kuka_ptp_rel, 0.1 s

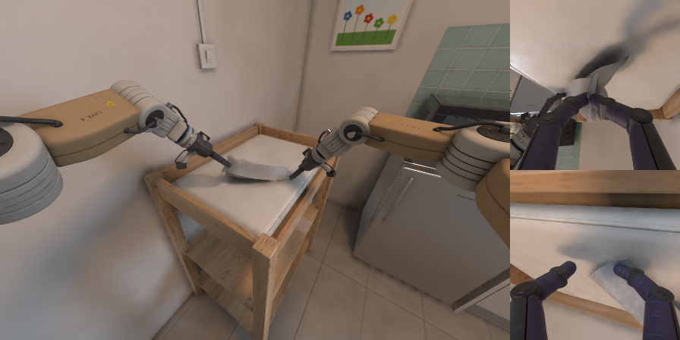R joints 105 34 -103 69 -51 -2 -3, 648 -281 927, 59 16 -79, -56 79 -26, 46, tips 0 -32 146, 0 31 147. L joints 111 -4 -114 33 -43 41 5, 620 -4 1010, 31 -58 -75, 86 51 -5, 0, tips 0 0 142, 0 -11 148. Torso joints 416. Head -10 33. Camera 118 -17 1305, 82 -15 -55, -17 -98 0

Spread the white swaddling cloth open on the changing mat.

R: GRIP(47.5)
L: GRIP(0.1)
